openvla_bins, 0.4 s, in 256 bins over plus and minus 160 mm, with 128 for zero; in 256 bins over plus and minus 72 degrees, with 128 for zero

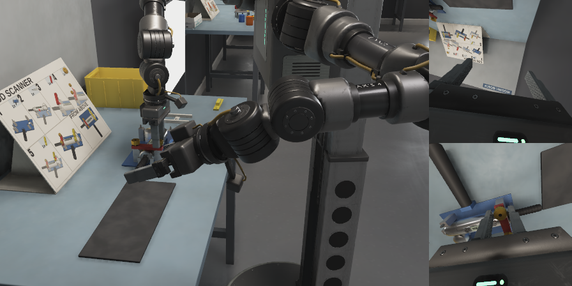R -166 -6 1362, 1 91 42, -22 41 -88, 32. L -110 34 820, -79 24 57, -46 38 -80, 110. Base. Camera 647, -1 -91 -42

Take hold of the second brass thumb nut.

128 128 127 128 136 132 0 128 128 128 128 128 128 255 128 128 128
